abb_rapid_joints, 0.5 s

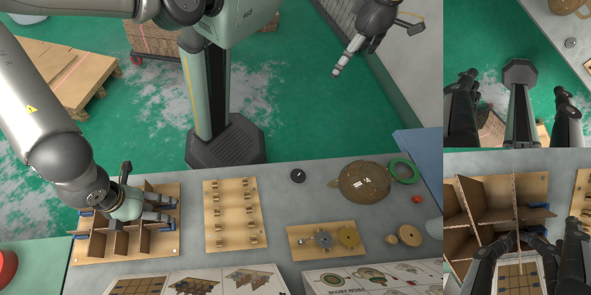R joints 32 118 -59 113 -56 16 47, 278 -590 90, 5 7 -100, 64 77 9, 0, tips 0 -7 144, 23 86 142, 0 8 146, -23 78 145. L joints 129 25 -101 121 -76 33 -83, 405 67 270, 0 0 -100, 0 -100 0, 126, tips 0 76 145, 23 -74 147, 0 -74 147, -23 -74 147. Torso joints 692. Base. Camera 520 -529 673, -35 34 -87, 70 71 -1
T_ROB_R: MoveAbsJ [32.2,117.6,-59.1,113.5,-56.1,16.0,46.9], vmax, fine, tool0;
T_ROB_R: g_MoveTo 0.0;
T_ROB_R: Set_thumb [0.0,-7.1,144.2];
T_ROB_R: Set_index [23.0,86.1,141.8];
T_ROB_R: Set_middle [0.0,7.7,145.6];
T_ROB_R: Set_ring [-23.0,78.1,145.2];
T_ROB_L: MoveAbsJ [128.6,24.5,-100.8,120.6,-76.4,32.9,-83.2], vmax, fine, tool0;
T_ROB_L: g_MoveTo 126.1;
T_ROB_L: Set_thumb [0.0,75.7,144.9];
T_ROB_L: Set_index [23.0,-74.1,146.5];
T_ROB_L: Set_middle [0.0,-74.1,146.5];
T_ROB_L: Set_ring [-23.0,-74.1,146.5];
Set_torso [691.8];
Set_base [0.0,0.0,0.0];

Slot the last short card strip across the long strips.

T_ROB_R: MoveAbsJ [32.1,117.2,-59.5,113.4,-55.7,15.6,46.9], vmax, fine, tool0;
T_ROB_R: g_MoveTo 0.2;
T_ROB_R: Set_thumb [0.0,-7.9,144.0];
T_ROB_R: Set_index [23.0,86.7,141.5];
T_ROB_R: Set_middle [0.0,8.9,145.6];
T_ROB_R: Set_ring [-23.0,77.7,145.3];
T_ROB_L: MoveAbsJ [128.6,24.4,-100.9,120.5,-76.5,32.9,-83.3], vmax, fine, tool0;
Set_base [0.0,0.1,0.0];
